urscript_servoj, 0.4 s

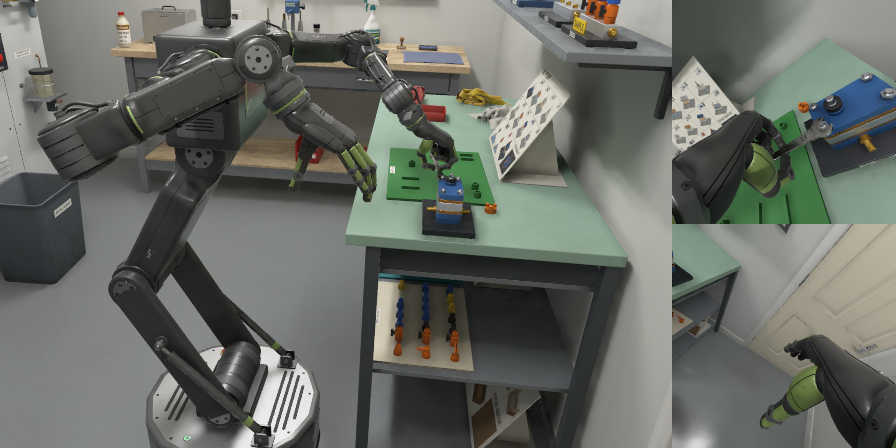R joints 112 106 -86 123 -93 79 -163, 342 -451 1137, 1 -1 -100, 100 0 1, 96, tips 15 -12 123, 21 106 124, 4 106 125, -13 107 122, -28 104 102. L joints 85 40 -102 106 40 -70 88, 542 154 948, 7 1 -100, -99 -14 -7, 2, tips 17 -34 106, 18 -57 108, 7 -43 65, -9 -40 58, -20 -38 54. Torso joints 475. Base. Camera 453 -1288 1489, -11 89 -44, 99 13 2
servoj([1.9566, 1.8511, -1.5024, 2.1474, -1.6196, 1.3727, -2.8442]) # right
rq_move(0) # right
set_thumb([0.015, -0.012, 0.123]) # right
set_index([0.021, 0.106, 0.124]) # right
set_middle([0.004, 0.106, 0.125]) # right
set_ring([-0.013, 0.107, 0.122]) # right
set_little([-0.028, 0.104, 0.102]) # right
servoj([1.4902, 0.7010, -1.7839, 1.8492, 0.6985, -1.2173, 1.5324]) # left
rq_move(251) # left
set_thumb([0.017, -0.034, 0.106]) # left
set_index([0.018, -0.057, 0.108]) # left
set_middle([0.007, -0.043, 0.065]) # left
set_ring([-0.009, -0.040, 0.058]) # left
set_little([-0.020, -0.038, 0.054]) # left
set_torso([0.475])
set_base([0.000, 0.000, 0.0000])

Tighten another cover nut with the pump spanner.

servoj([1.4984, 0.7310, -1.7889, 1.7963, 0.7446, -1.0465, 1.3306]) # left
rq_move(255) # left
set_thumb([0.018, -0.040, 0.104]) # left
set_index([0.020, -0.050, 0.104]) # left
set_ring([-0.009, -0.041, 0.057]) # left
set_base([0.000, 0.000, -0.0002])
